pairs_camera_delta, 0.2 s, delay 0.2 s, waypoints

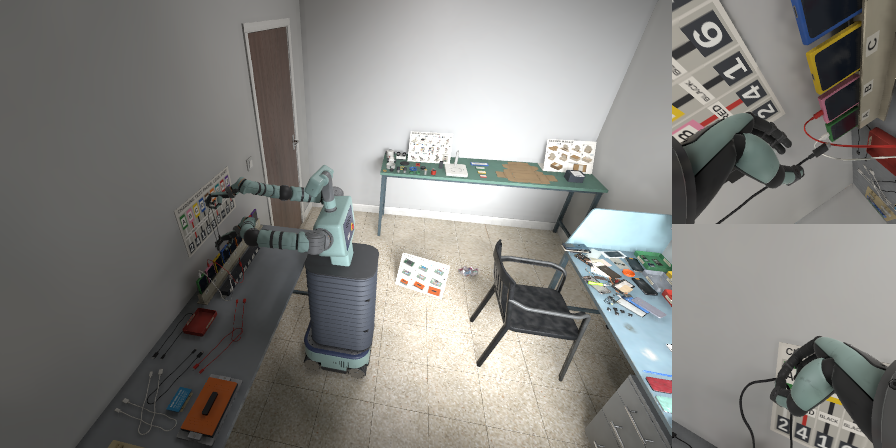R -635 -77 1663, -38 91 -16, -92 -39 -2, 0, tips 15 32 91, 16 43 92, 6 37 54. L -625 135 1816, -15 78 -61, 99 8 -14, 28, tips 13 -19 104, 18 -60 105, 4 -60 105. Base. Camera 2147, -1 -83 -55

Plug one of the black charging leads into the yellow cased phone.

R: position x=+0 y=+0 z=+0 rotation rx=+0.0 ry=+0.4 rz=-0.5 grip=+1 thumb thumb_x=+0 thumb_y=+5 thumb_z=-3 index index_x=+0 index_y=-4 index_z=-2 middle middle_x=+0 middle_y=+0 middle_z=+1 | L: position x=-6 y=+47 z=+1 rotation rx=+0.0 ry=-3.3 rz=-2.3 grip=+1 thumb thumb_x=+0 thumb_y=+0 thumb_z=+0 index index_x=+0 index_y=+0 index_z=+0 middle middle_x=+0 middle_y=+0 middle_z=+0 | base forward=+0 left=+0 turn_left=+0.0
